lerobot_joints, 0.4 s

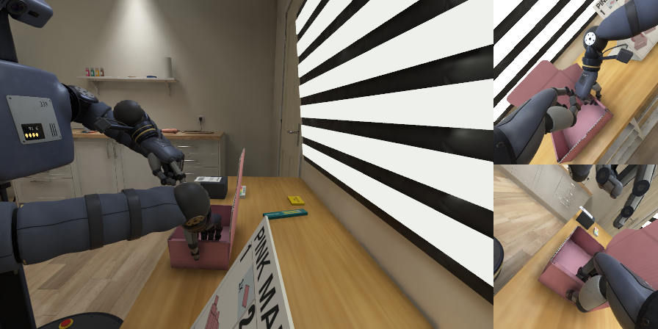R joints 56 36 -66 79 104 -62 -64, 544 -96 47, 0 16 -99, 0 99 16, 3, tips 16 27 123, 21 46 124, 4 45 124, -11 49 119, -28 59 109. L joints 55 13 -62 120 25 -103 58, 458 -40 182, 7 -2 -100, -95 31 -7, 0, tips 33 -78 94, 28 -110 121, 5 -40 64, -10 -38 59, -22 -38 54. Torso joints 655. Base. Camera 653 -605 376, 1 98 -22, 100 -1 2
{"right_j1.pos": 55.8, "right_j2.pos": 36.4, "right_j3.pos": -65.8, "right_j4.pos": 79.3, "right_j5.pos": 103.9, "right_j6.pos": -61.5, "right_j7.pos": -64.1, "right_grip.pos": 3, "right_thumb_x.pos": 16.2, "right_thumb_y.pos": 27.4, "right_thumb_z.pos": 123.4, "right_index_x.pos": 20.8, "right_index_y.pos": 45.9, "right_index_z.pos": 124.2, "right_middle_x.pos": 4.3, "right_middle_y.pos": 45.5, "right_middle_z.pos": 124.2, "right_ring_x.pos": -11.4, "right_ring_y.pos": 48.6, "right_ring_z.pos": 119.1, "right_little_x.pos": -27.6, "right_little_y.pos": 58.8, "right_little_z.pos": 108.6, "left_j1.pos": 54.5, "left_j2.pos": 12.8, "left_j3.pos": -61.8, "left_j4.pos": 120.4, "left_j5.pos": 25.2, "left_j6.pos": -103.5, "left_j7.pos": 57.5, "left_grip.pos": 0, "left_thumb_x.pos": 32.8, "left_thumb_y.pos": -77.8, "left_thumb_z.pos": 94.5, "left_index_x.pos": 28.5, "left_index_y.pos": -109.7, "left_index_z.pos": 121.2, "left_middle_x.pos": 5.3, "left_middle_y.pos": -40.1, "left_middle_z.pos": 64.0, "left_ring_x.pos": -10.1, "left_ring_y.pos": -37.5, "left_ring_z.pos": 58.7, "left_little_x.pos": -22.3, "left_little_y.pos": -37.9, "left_little_z.pos": 54.4, "t1.pos": 655.4, "forward.pos": 0.0, "left.pos": 0.0, "turn_left.pos": 0.0}

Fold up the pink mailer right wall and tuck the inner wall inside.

{"right_j1.pos": 56.4, "right_j2.pos": 34.6, "right_j3.pos": -65.5, "right_j4.pos": 75.6, "right_j5.pos": 104.6, "right_j6.pos": -62.9, "right_j7.pos": -66.4, "right_grip.pos": 1, "right_thumb_x.pos": 20.1, "right_thumb_y.pos": 64.8, "right_thumb_z.pos": 106.8, "right_index_x.pos": 17.8, "right_index_y.pos": 22.9, "right_index_z.pos": 111.2, "right_middle_x.pos": 5.5, "right_middle_y.pos": 33.2, "right_middle_z.pos": 116.0, "right_ring_x.pos": -11.4, "right_ring_y.pos": 48.5, "right_ring_z.pos": 119.0, "right_little_x.pos": -27.6, "right_little_y.pos": 57.8, "right_little_z.pos": 108.6, "left_j1.pos": 61.6, "left_j2.pos": 12.7, "left_j3.pos": -56.2, "left_j4.pos": 117.0, "left_j5.pos": 27.9, "left_j6.pos": -106.9, "left_j7.pos": 56.6, "left_grip.pos": 0, "left_thumb_x.pos": 33.1, "left_thumb_y.pos": -77.4, "left_thumb_z.pos": 94.7, "left_index_x.pos": 28.8, "left_index_y.pos": -109.2, "left_index_z.pos": 121.5, "left_middle_x.pos": 5.3, "left_middle_y.pos": -39.8, "left_middle_z.pos": 64.2, "left_ring_x.pos": -10.2, "left_ring_y.pos": -37.5, "left_ring_z.pos": 58.5, "left_little_x.pos": -22.1, "left_little_y.pos": -37.9, "left_little_z.pos": 54.5, "t1.pos": 657.1, "forward.pos": 0.0, "left.pos": 0.0, "turn_left.pos": 0.0}
